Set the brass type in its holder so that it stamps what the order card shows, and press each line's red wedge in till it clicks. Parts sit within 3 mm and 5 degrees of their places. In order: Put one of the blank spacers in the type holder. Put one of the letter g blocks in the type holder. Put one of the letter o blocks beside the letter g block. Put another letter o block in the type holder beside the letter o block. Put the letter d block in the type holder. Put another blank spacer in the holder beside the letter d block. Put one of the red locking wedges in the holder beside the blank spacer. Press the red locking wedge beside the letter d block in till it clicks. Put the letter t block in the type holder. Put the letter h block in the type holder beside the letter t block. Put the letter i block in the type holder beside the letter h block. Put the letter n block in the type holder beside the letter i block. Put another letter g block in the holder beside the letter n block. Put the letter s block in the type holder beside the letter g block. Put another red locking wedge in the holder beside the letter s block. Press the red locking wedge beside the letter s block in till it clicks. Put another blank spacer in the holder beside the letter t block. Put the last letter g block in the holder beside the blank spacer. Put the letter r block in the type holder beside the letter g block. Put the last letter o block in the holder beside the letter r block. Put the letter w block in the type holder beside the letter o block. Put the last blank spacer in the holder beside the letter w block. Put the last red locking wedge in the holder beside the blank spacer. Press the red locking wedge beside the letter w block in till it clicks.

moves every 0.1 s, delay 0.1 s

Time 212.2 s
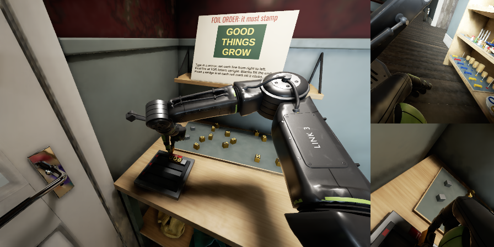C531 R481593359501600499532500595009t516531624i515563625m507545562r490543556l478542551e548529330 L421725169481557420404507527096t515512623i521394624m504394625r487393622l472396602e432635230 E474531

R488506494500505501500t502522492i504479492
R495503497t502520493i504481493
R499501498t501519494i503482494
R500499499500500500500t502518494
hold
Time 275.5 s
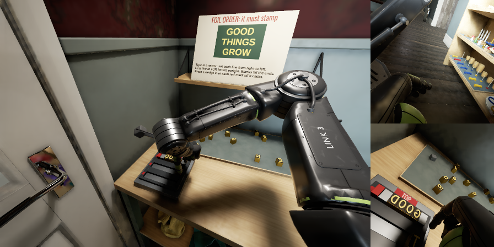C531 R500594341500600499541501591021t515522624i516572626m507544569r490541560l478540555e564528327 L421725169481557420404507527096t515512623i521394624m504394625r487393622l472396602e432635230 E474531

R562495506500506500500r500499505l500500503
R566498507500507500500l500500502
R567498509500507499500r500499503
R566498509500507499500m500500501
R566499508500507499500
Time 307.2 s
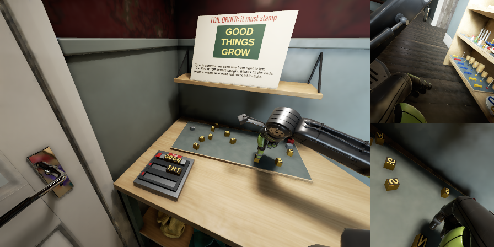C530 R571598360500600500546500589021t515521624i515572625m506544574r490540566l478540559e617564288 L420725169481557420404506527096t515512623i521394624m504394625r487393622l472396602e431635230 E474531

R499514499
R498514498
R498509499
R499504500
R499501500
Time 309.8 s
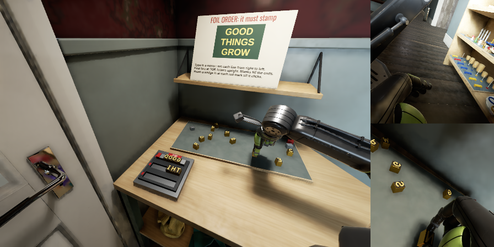C530 R563593359500600500546500589009t514530623i515563625m507545563r490542556l478542551e614560293 L420725169481557420404506527096t515512623i521394624m504394625r487393622l472396602e431635230 E474531

R449490494499498500500i504477491e478474534
R448494492500498500500e473470534
R447496491500498500500t503522492i504478491
R446498490500498500500
R444499490500498500500
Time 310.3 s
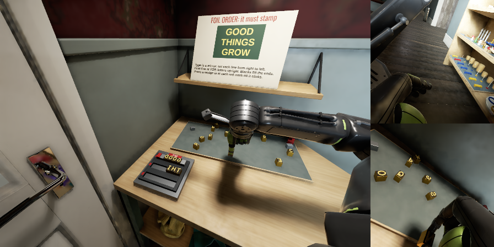C531 R536591354500600500543500590009t515530624i515563625m507545562r490543556l478542551e599545312 L420725169481557420404506527096t515512623i521394624m504394625r487393622l472396602e431635229 E474531

R442499490500498500500e452474532
R442499491499498500500t502523492i504477491e449477529
R444499491500498500500e448480524
R446499491500498501500e448484519
R447499492500498501500
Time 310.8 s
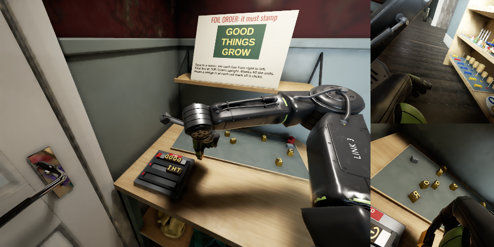C531 R506591349501600500540500592009t515530624i515563625m507545562r490543556l478542551e572533327 L421725169481557420404506527096t515512623i521394624m504394625r487393622l472396602e432635230 E474531

R449499493500498500500
R453500493500498500500
R460503493500498501500
R468505494
R476505496500499501500e475499501
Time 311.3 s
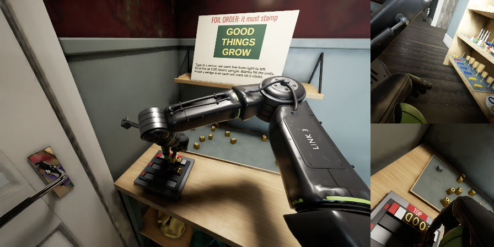C531 R482592346501600499537500593009t515530624i515563625m507545562r490543556l478542551e548532331 L421725169481557420404507527096t515512623i521394624m504394625r487393622l472396602e432635230 E474531

R483505497
R491504498
hold
R500499500
hold
hold
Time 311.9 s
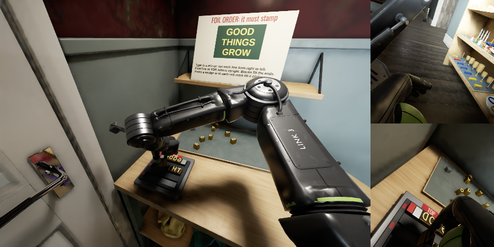C531 R477594345500600499537501593009t515530624i515563625m507545562r490543556l478542551e543532332 L421725169481557420404507527096t515512623i521394624m504394625r487393622l472396602e432635229 E474531

hold
hold
R503499500
hold
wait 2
R500505499
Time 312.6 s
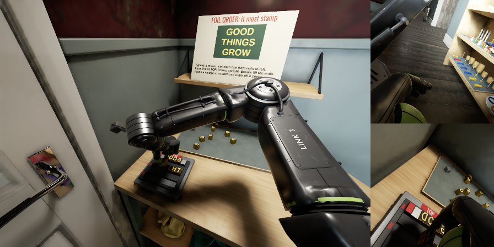C531 R478594345500600499537501593009t515530624i515563625m507545562r490543556l478542551e544532332 L421725169481557420404507527096t515512623i521394624m504394625r487393622l472396602e432635229 E474531

R499511500
R500513500
R501510500
R502508499
R503506499
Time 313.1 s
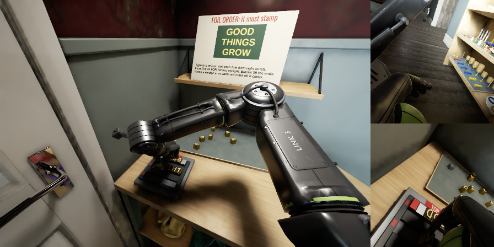C531 R478600345500600499537501593009t515530624i515563625m507545562r490543556l478542551e543535333 L421725169481557420404507527096t515512623i521394624m504394625r487393622l472396602e432635229 E474531

R503504498
R502502498
R502501499
R501501499
hold
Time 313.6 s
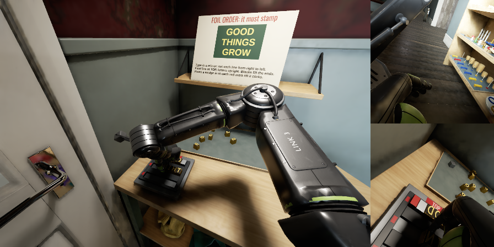C531 R479602345500600499537501593009t515530624i515563625m507545562r490543556l478542551e543536333 L421725169481557420404507527096t515512623i521394624m504394625r487393622l472396602e432635229 E474531

hold
Rt501512497i502488497
R500498499t500499500i500499500
R500497499t500498500i500502500
R500496500t500496500i500504500
R501488500t500494500i500506500m500500502r500499502l500499501
R505481500500500499500t500494500i500507500m500499507r501496503l501498505
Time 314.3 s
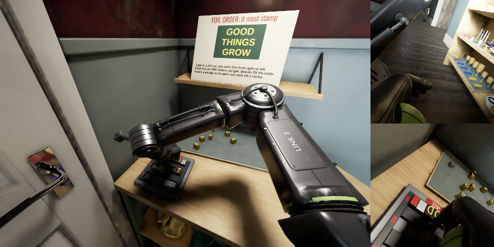C531 R479601345500600499537501593014t515527624i515566625m507545562r490543556l478542551e544535333 L421725168481557420404507527096t515512623i521394624m504394625r487393622l472396602e432635229 E474531

R519480507499499498500i500504500m500498508r500499505l500499503e520490496
R535484514498498496500m500499507r500499503l501498505e534491495
R548489520498498494500m499500505r500501505l501499504e543496494
R554493523498498493500t500500501e547502492
R556497525498498492500m500500502r500501503e547507491
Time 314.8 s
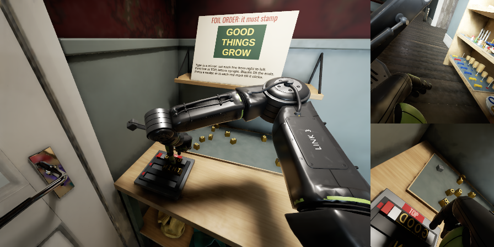C531 R495593352507600497534500594021t515521624i515572625m506543572r490541562l479539558e562533330 L421725169481556420404507527096t515512623i521394624m504394625r487393622l472396602e432635230 E474531

R556498525497497492500r500500502l500500502e545507488
R556498525497497492500e543507486
R557498524498498492500e541509484
R557498524499498492500r500499501e538511483
R558498525498497492500e535512482
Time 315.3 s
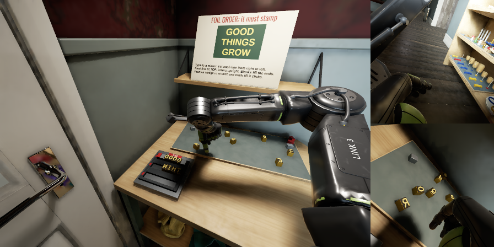C531 R526592365521597493530501595021t515522625i515572625m507543574r490541565l479539560e584537322 L420725168481556420404506527096t515512623i521394624m504394625r487393622l472396602e432635230 E474531

R558499525498497492500e531512482
R557500525498497492500
R556499525499497492500
R556498525499498492500
R558499524499498492500
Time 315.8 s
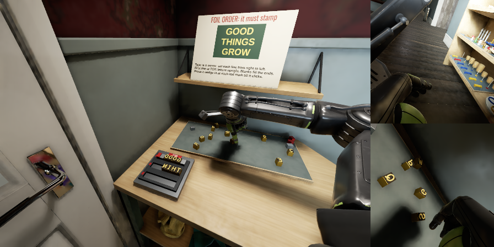C531 R558592379535593490525501597021t515522625i515572625m507543574r490540566l479539560e598544313 L420725169481556420404506527096t515512623i521394624m504394625r487393622l472396602e431635230 E474531

R558501523499497492500e515509487
R551502521499497492500e511508490
R543503519499498493500e507509494
R535506516500498494500
R527507512500498496500
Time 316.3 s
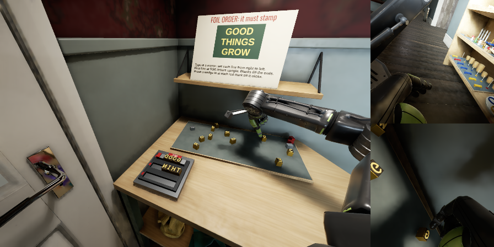C531 R586593390547588489521501598021t515522625i515572625m507543574r490540566l479539560e603549308 L420725169481557420404506527096t515512623i521394624m504394625r487393622l472396602e431635230 E474531

R518508508500499497500
R511508506
R504505503
hold
hold
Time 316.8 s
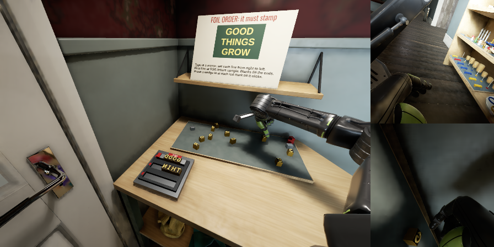C531 R594597393550586489520500598021t515522625i515572625m507543574r490540566l479539560e604551308 L420725168481557420404506527096t515512623i521394624m504394625r487393622l472396602e431635230 E474531

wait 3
R498499499
hold
hold
R499498500
hold
R499503500
R499511500500502499500
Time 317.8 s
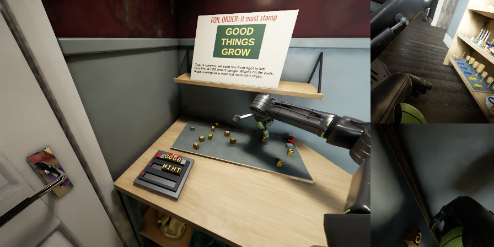C531 R593597393550586490520500598021t515522625i515572625m507543574r490540566l479539560e604551308 L420725168481557420404506527096t515512623i521394624m504394625r487393622l472396602e431635230 E474531

R499514500500503499500
R499513500
R499508500
hold
hold
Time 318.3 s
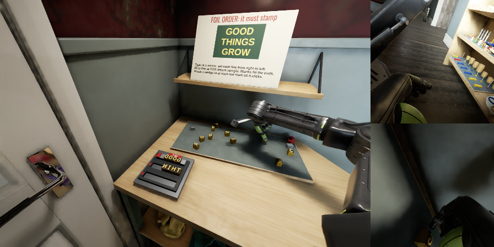C531 R593604394551585488523500597021t515522625i515572625m507543574r490540566l479539560e603552309 L420725168481557420404506527096t515512623i521394624m504394625r487393622l472396602e431635230 E474531

hold
Rt500506500i500490500
hold
Rt500506500i500495500
Rt500506500i500499500
Rt501507498i501493498l500500499
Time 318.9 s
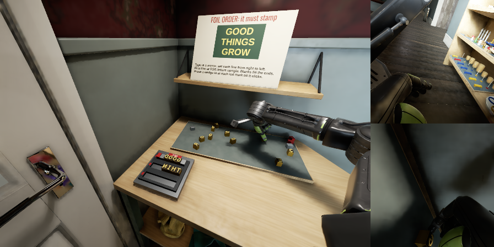C531 R593604394551585488523500597012t515527625i515564626m507543574r490540566l479539560e603551310 L420725168481557420404506527096t515512623i521394624m504394625r487393622l472396602e431635230 E474531

Rt502518494i503480493m500500498r500500498l500500497
Rt503527489i505471487m500500497r500500497l501500497
Rt502525491i504474490m500500497r500500497
Rm500500497r500500497l501501497
R499500499t503525490i500473488m500500497r500500497
